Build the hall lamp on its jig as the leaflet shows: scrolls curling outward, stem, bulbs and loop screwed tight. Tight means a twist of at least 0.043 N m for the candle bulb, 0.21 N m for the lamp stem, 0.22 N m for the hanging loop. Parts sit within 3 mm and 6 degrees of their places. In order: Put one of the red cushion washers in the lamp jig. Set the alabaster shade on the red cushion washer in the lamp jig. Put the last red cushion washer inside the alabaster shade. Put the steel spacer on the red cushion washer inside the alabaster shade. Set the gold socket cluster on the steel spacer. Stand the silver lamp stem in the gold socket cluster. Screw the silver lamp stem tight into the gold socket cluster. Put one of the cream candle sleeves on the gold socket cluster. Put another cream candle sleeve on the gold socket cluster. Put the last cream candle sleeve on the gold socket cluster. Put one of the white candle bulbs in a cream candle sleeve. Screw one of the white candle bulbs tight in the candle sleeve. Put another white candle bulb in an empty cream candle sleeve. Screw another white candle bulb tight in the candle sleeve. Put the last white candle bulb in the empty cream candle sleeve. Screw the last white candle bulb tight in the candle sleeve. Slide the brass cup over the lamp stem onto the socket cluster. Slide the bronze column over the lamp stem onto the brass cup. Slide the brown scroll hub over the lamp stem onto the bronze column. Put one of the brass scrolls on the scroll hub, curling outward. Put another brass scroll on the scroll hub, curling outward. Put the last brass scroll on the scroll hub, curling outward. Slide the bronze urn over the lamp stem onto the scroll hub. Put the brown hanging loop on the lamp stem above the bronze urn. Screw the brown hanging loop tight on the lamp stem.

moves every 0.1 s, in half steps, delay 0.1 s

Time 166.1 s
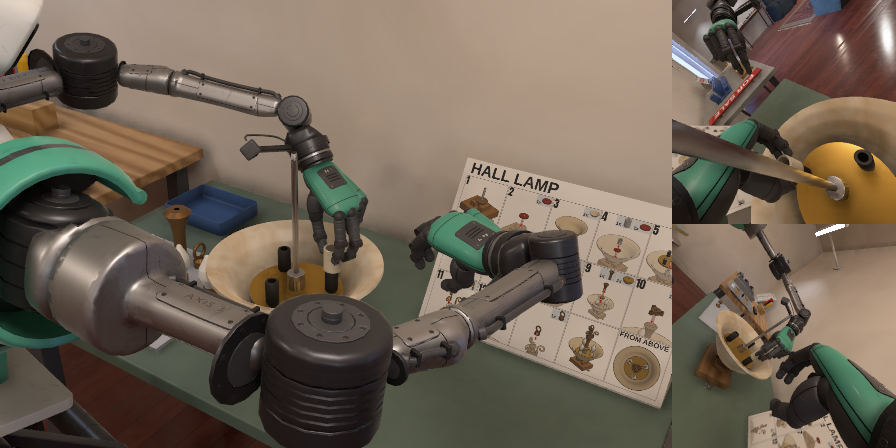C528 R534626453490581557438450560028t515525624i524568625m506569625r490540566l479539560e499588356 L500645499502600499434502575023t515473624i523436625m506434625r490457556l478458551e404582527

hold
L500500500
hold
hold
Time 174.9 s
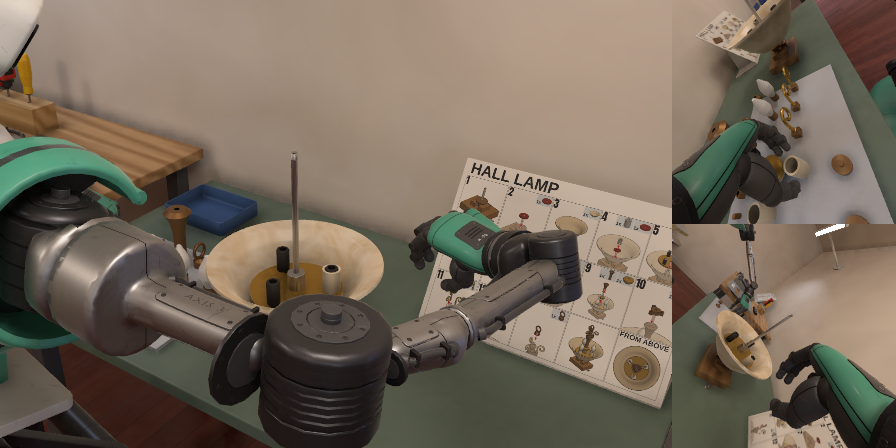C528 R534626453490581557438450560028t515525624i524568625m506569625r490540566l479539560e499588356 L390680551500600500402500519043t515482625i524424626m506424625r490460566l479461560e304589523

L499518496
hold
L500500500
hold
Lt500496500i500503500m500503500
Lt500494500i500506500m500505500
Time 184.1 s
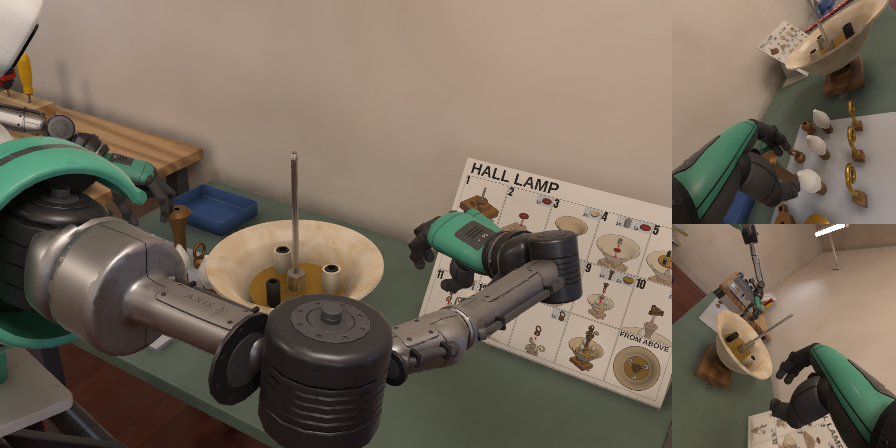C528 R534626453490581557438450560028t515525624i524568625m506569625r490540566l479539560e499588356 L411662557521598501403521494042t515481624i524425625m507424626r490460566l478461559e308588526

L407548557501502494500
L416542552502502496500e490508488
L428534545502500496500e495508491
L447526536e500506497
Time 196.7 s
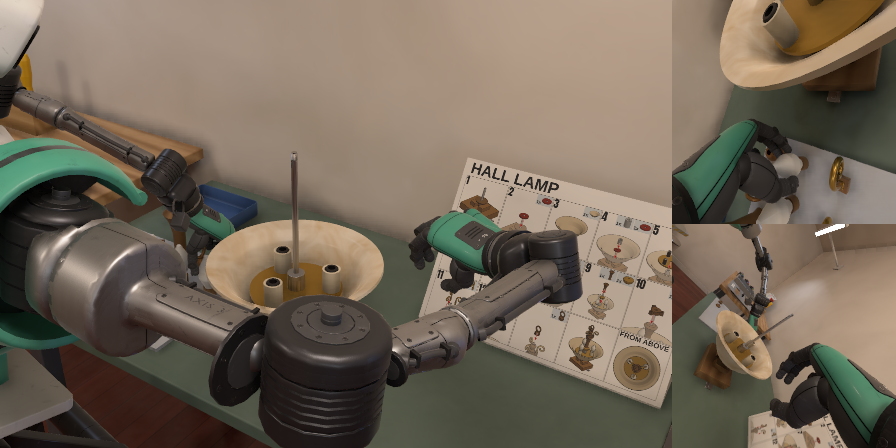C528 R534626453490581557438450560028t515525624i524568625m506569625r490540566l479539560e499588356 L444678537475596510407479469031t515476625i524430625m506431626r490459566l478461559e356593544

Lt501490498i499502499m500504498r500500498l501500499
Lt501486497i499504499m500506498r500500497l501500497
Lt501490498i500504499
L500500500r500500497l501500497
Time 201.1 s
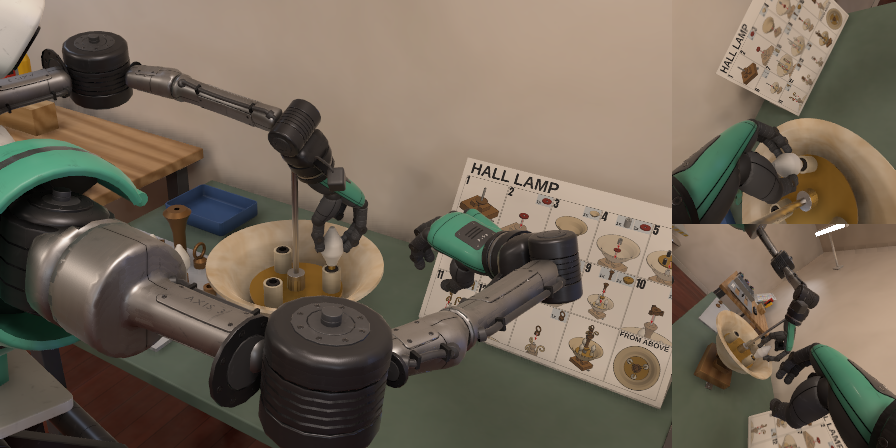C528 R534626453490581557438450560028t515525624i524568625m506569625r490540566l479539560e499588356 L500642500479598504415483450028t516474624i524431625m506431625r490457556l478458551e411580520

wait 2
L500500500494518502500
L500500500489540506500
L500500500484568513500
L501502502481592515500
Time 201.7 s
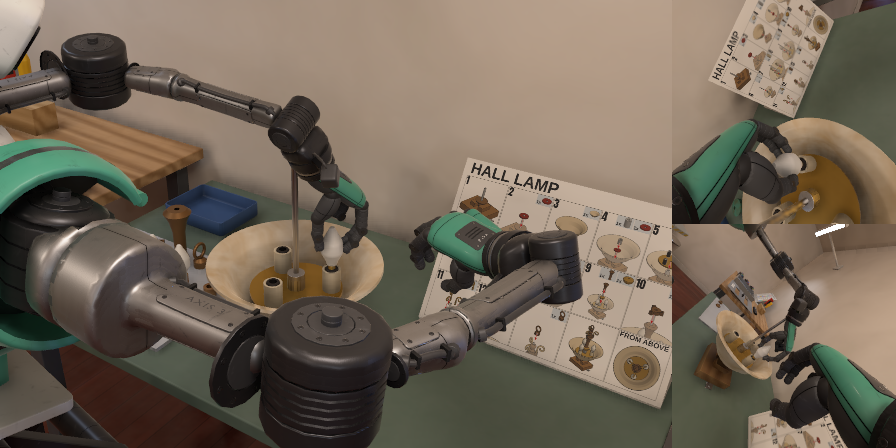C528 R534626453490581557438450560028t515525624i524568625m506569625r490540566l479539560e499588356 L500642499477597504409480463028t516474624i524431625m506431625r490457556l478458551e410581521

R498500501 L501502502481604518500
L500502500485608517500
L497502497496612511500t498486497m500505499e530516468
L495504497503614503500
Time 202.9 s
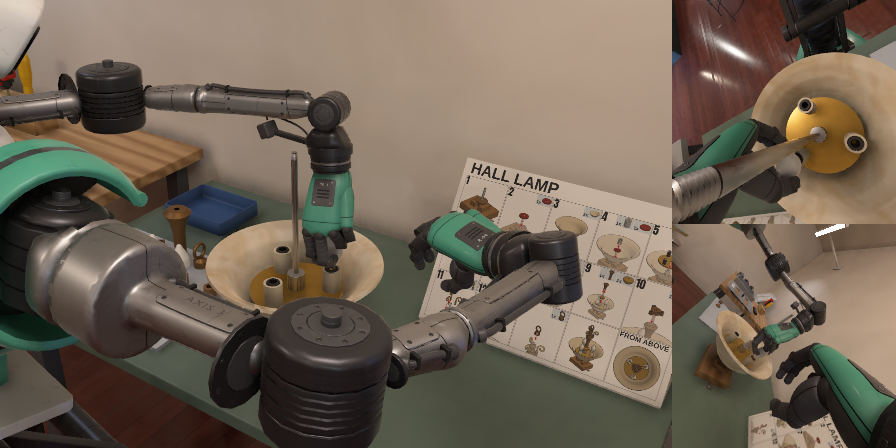C528 R534626453490581558438450560028t515525624i524568625m506569625r490540566l479539560e499588356 L500643499528586542534450580031t516477625i524431624m506432624r490457556l478458551e417588513

L495498507522590505500
L497500505517568505500
L500498503510538502500
hold
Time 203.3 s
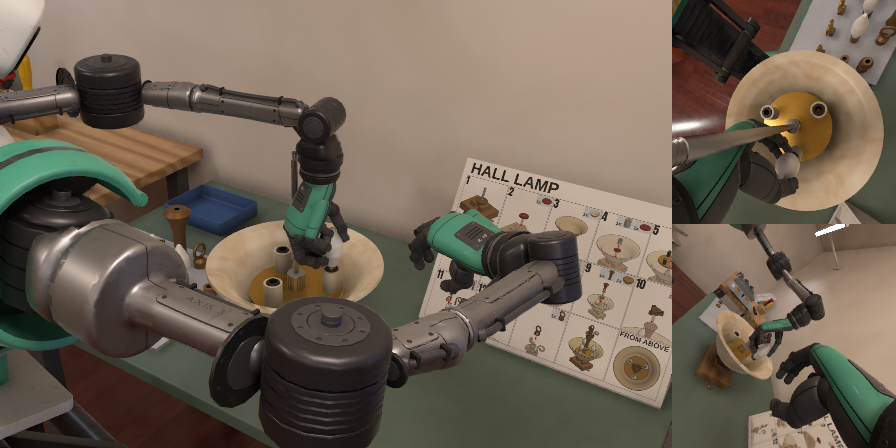C528 R534626453490581557438450560028t515525624i524568625m506569625r490540566l479539560e499589356 L499643500550582527574443535032t514477625i524431625m505430625r490457556l478458551e417586514

hold
L501498502502496499500t501487497i499504499m501506499
L501498502500494497500t500495499i500502500m500502500
L503498500500488497500t500501500i500499500m500499500
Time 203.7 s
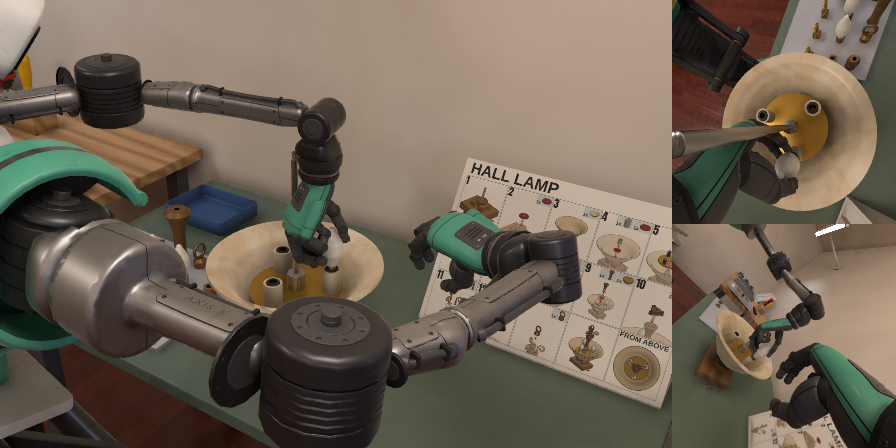C528 R534626453490581557438450560028t515525624i524568625m506569625r490540566l479539560e499588356 L499643500551582526577443530032t514477625i524430625m505430626r490457556l478458551e417586513

L502498499497478497500t500502500
L503500497491446495500t500503500i500499500m500499500
L506500498484412493500t500503500i500498500m500498500e502506499
L507498497477396498500t500506500i500495500m500496500r500500501l500500501
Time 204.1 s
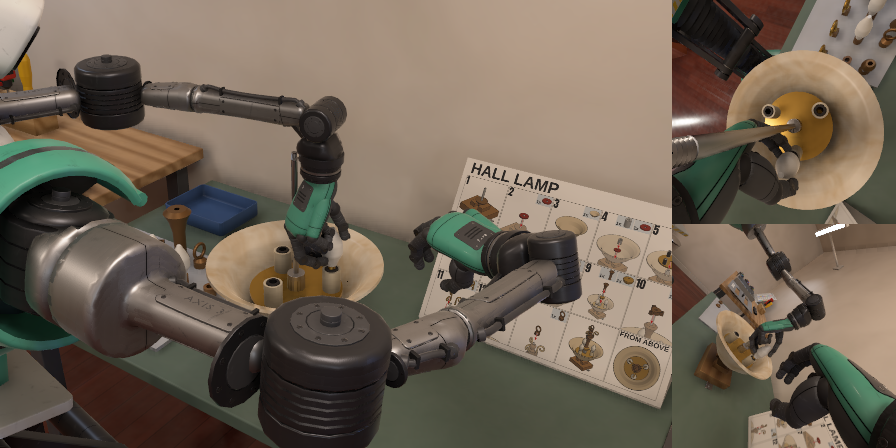C528 R534626453490581557438450560028t515525624i524568625m506569625r490540566l479539560e499588356 L499643500546582533567443547036t513479625i525428625m505427626r490457556l478458551e417586513

L509498498474394503500t501505500i499493500m500495499r500501504l500501504
L508498501471396503500t501502499m501497499l501503504
L507498502471396503500i499499500m501500499r500502506l500501504e487508513
L505498503480394501500t501499500i500502500m501501500r500500504
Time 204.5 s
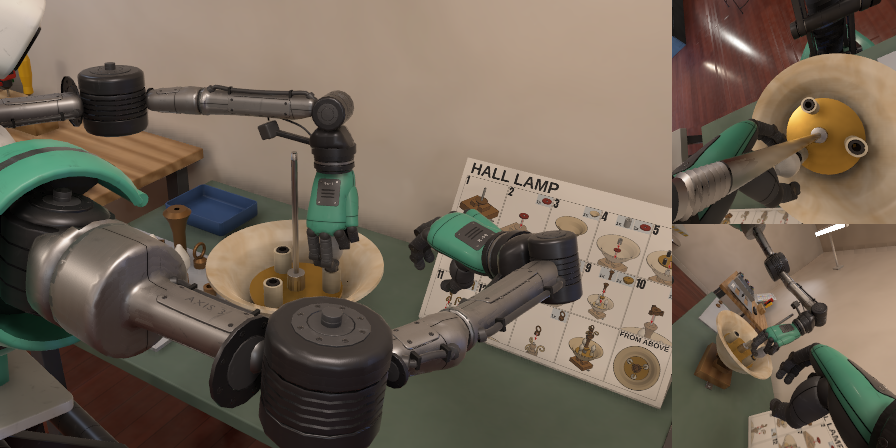C528 R534626453490581557438450560028t515525624i524568625m506569625r490540566l479539560e499589356 L500643499514590542512456589047t514484625i524422625m506423625r490458559l478460554e418589511

L507498502488394502500r500500504l500500502
L506500501491392505500r500500502l501500502e485496520
L505500503492392506500r500500502
L504498505494392505500l500500502
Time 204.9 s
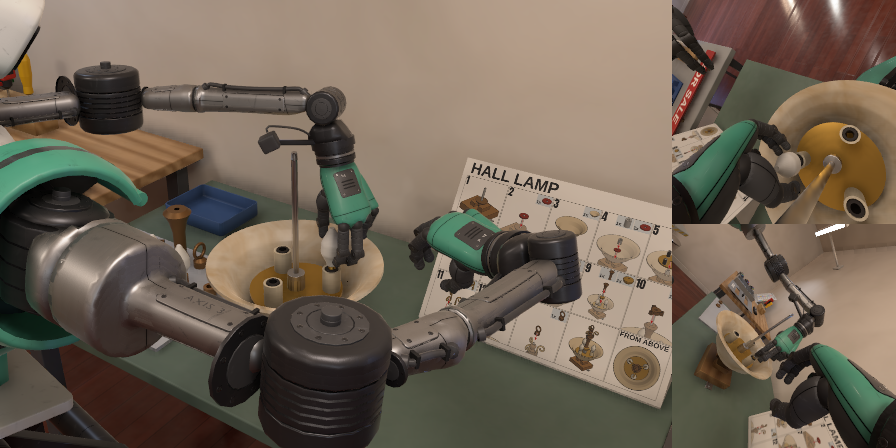C528 R534626454490581557438450560028t515525624i524568625m506569625r490540566l479539560e499588356 L500643500483594530443466575045t515483625i524423625m507423625r490459564l478460557e415589515

L502500506498392504500r500500502e485484517
L502500506499390506500r500501501
L502500506500390510500r500501501l501500501
L502498506499392511500
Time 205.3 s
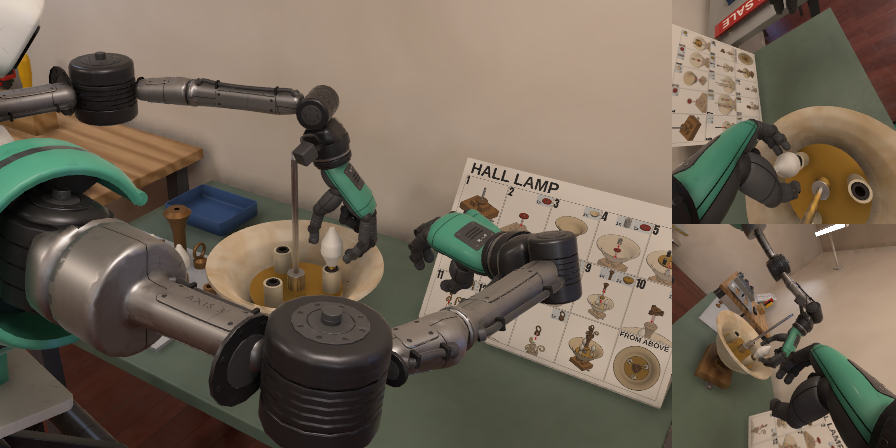C528 R534626454490581557438450560028t515525624i524568625m506569625r490540566l479539560e499588356 L501643500464593505408464513045t515483625i524423625m507424625r490459566l478460558e413586518

L501500507498392510500l501501501
L498500507498392507500
L495500507497392505500
L494500505491392508500
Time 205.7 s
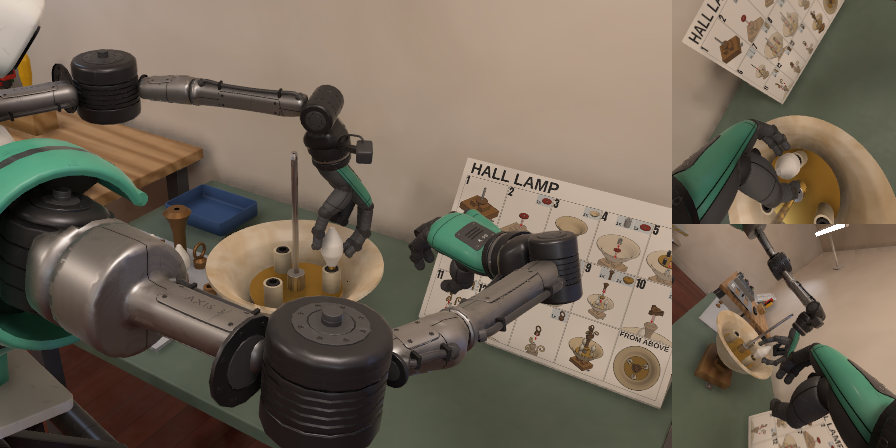C528 R534626453490581557438450560028t515525624i524568625m506569625r490540566l479539560e499588356 L501643500466590473429457444045t515483625i524423625m507424625r490460566l479461560e415585516

L494500505486396509500
L495500504486414509500
L495500504488438507500
L497500503494466505500
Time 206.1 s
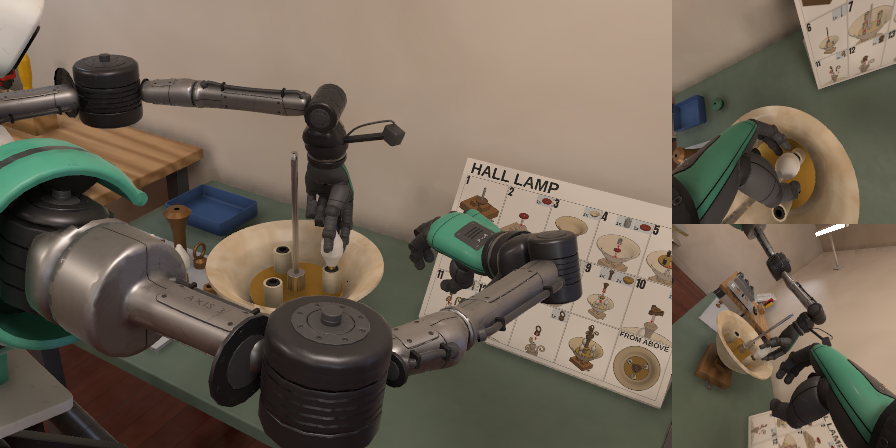C528 R534626453490581557438450560028t515525624i524568625m506569625r490540566l479539560e499588356 L501643501491586449486449415045t515483625i524423625m507424625r490460566l479461560e416586515

L498500501497488503500
hold
hold
hold
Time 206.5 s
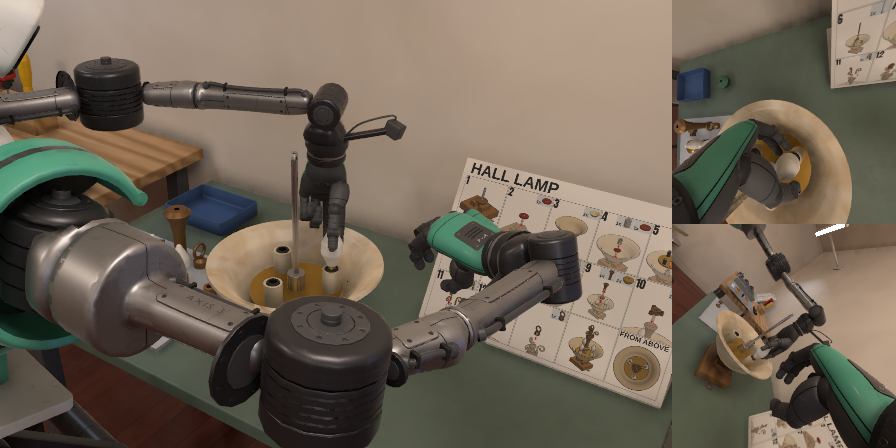C528 R534626453490581557438450560028t515525624i524568625m506569625r490540566l479539560e499588356 L500643501497584445501445416045t515483625i524423625m507424625r490460566l479461560e416587514

hold
L500498500502504499500t500494500i500504500m500505500
L500498497502508499500
L500498497503514497500i500505500m500505500
L500500497506524498500t500495499i500504500m500505500
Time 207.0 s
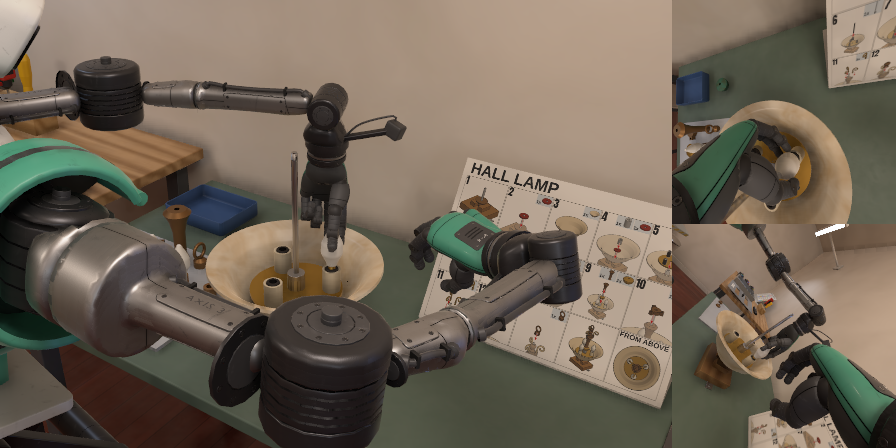C528 R534626453490581557438450560028t515525624i524568625m506569625r490540566l479539560e499588356 L501643501496584446497446416036t515478625i524427625m507427625r490460566l479461560e416587514

L503498497511554494500t500495500i500504500m499500500e498488504
L505498493517586492500t500499500i499500500m500501500
L505498493514604491500t500495499i499501500m500503499r500500499l500500499
L502498493509608492500t501491498i499504499m500506498r500500497l500500498e493498511
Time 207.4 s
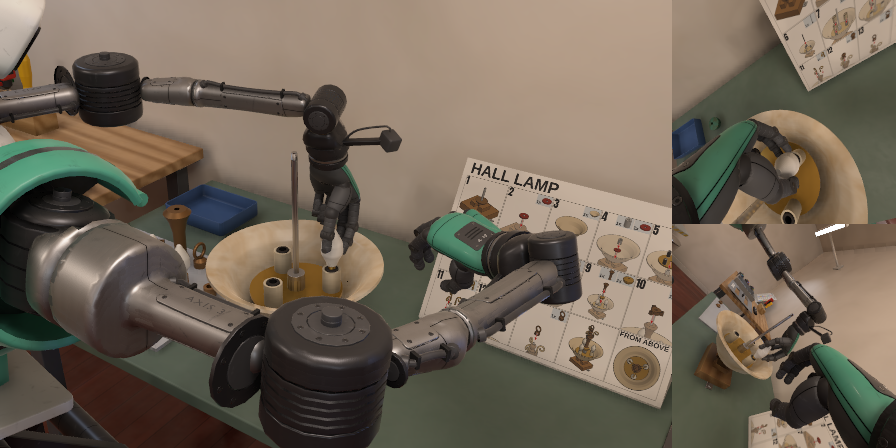C528 R534626454490581557438450560028t515525624i524568625m506569625r490540566l479539560e499589356 L501643500477589461455454423034t515477625i524428625m506428626r490460566l479461560e416585515

L502498493505608493500t501488497i499506499m500507498l501500497
L502498493502608493500m500507498r500500497
L501498494502608490500t500489498i499507499m500508498r500500497l501499497
L501498494501608486500r500500497e487510516
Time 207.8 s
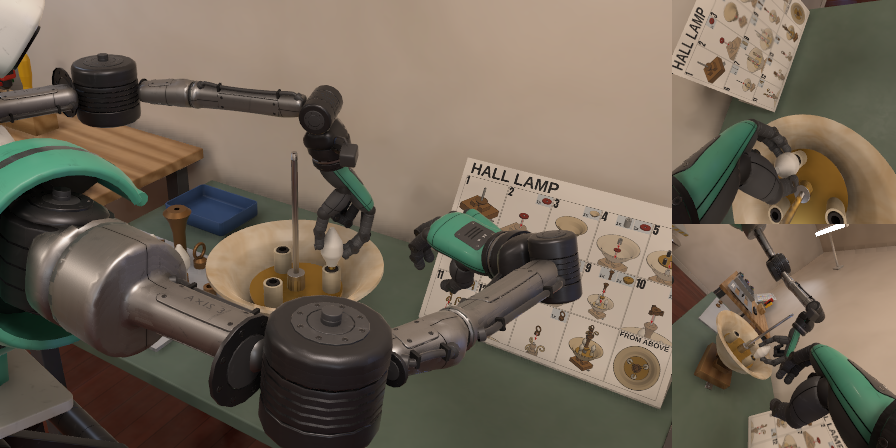C528 R534626454490581557438450560028t515525624i524568625m506569625r490540566l479539560e499588356 L501643500461591490411460478031t516475624i523429625m506429625r490460563l479461557e415586516

L499498496500608490500r500500497l500500498
L497498497499608493500t499488497r500500497l500500498
L496498495501608494500
L496498495505608493500r500499497l500499498e511504486
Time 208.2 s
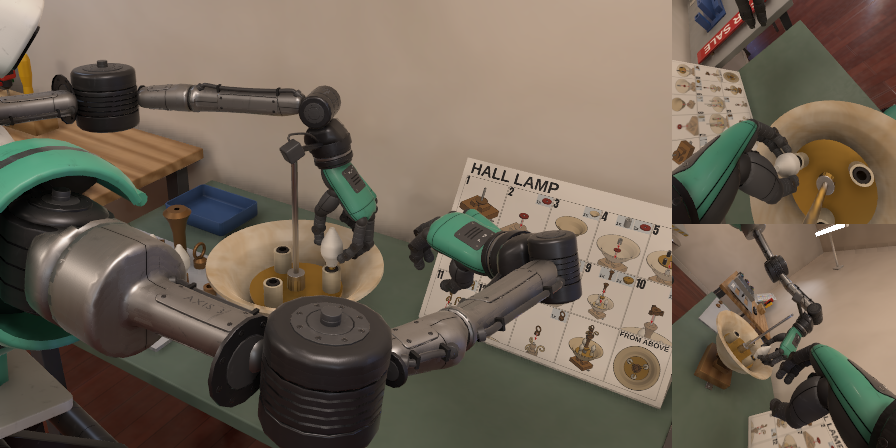C528 R534626453490581557438450560028t515525624i524568625m506569625r490540566l479539560e499588356 L500643500471594519420465550030t516475624i524430626m506430626r490460559l479460554e414589517

L495498497507608492500
L493498498508608494500
L493498498513608497500r499499499l500499499
L493500498520608499500e520488476
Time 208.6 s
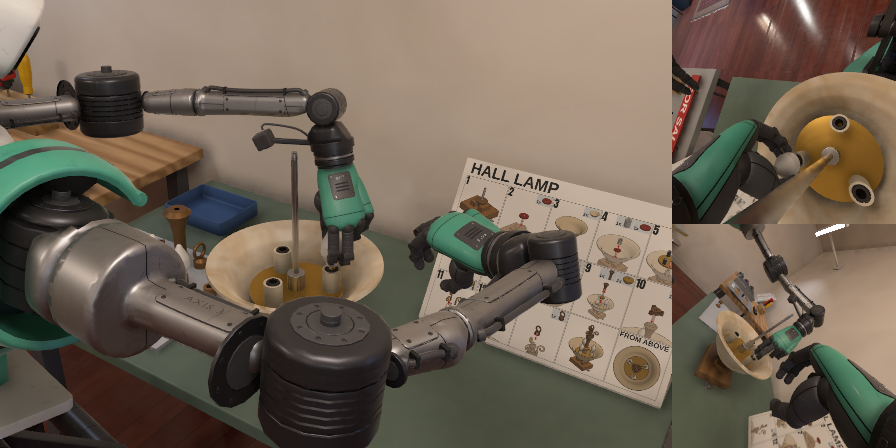C528 R534626453490581557438450560028t515525624i524568625m506569625r490540566l479539560e499588356 L500643499499593537478464590030t516475624i524430626m506429626r490459557l479460552e416591514

L493500498527606499500
L492500499532604495500r500498499l500499499
L493500501529604497500
L493498503524602504500t496487497i500506499m500505499e500484503
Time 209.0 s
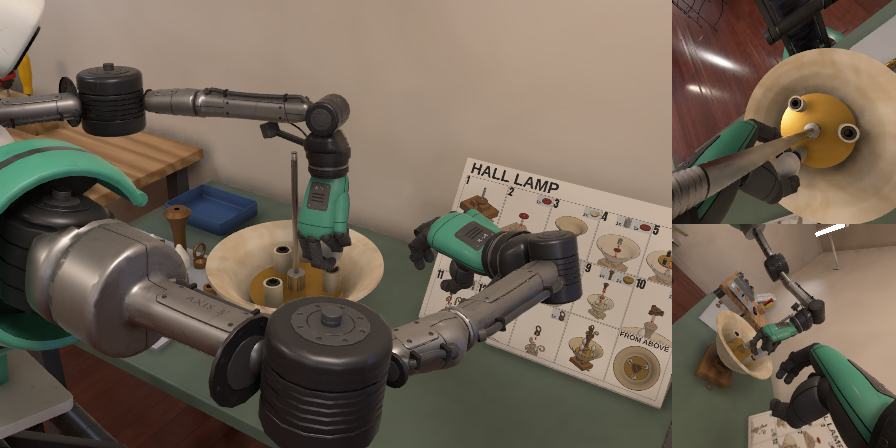C528 R534626453490581557438450560028t515525624i524568625m506569625r490540566l479539560e499588356 L500643499534584541544447572032t517477625i524430625m506430625r490458556l478458551e417589513

L495496504519586505500e500482503
L497498503514562504500
L498498501508534504500
hold
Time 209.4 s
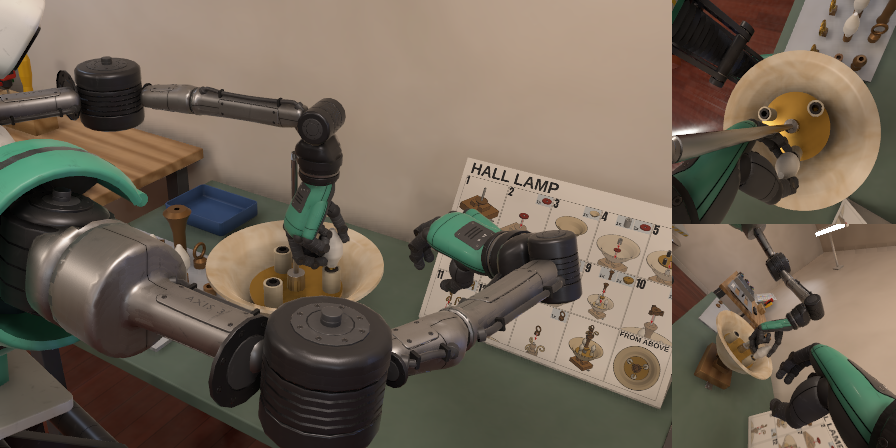C528 R534626454490581557438450560028t515525624i524568625m506569625r490540566l479539560e499589356 L499643500551582526576443532032t514477625i525430625m506429625r490457556l478458551e417587514

hold
L499498498502500499500
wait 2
Lt500486497
hold
L499498498502498499500t500493498i499503499m500503499
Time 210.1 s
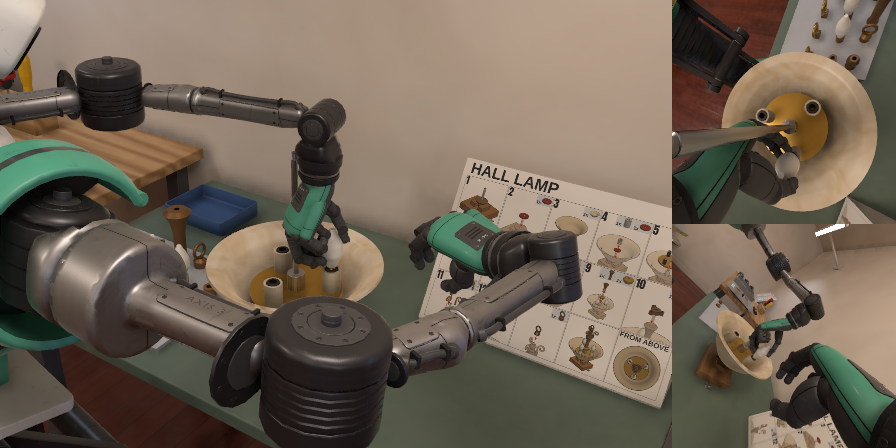C528 R534626454490581557438450560028t515525624i524568625m506569625r490540566l479539560e499589356 L499643500551582525577443530032t514477625i525430625m506429625r490457556l478458551e417587514

L500498497502496499500t499500500i500500501m500501500
L500498497500492497500t500501500i500499500m500499500
L502498499497486497500t500501500i500498500m500498500
L502500499493462495500t500502500i500498499m500497500
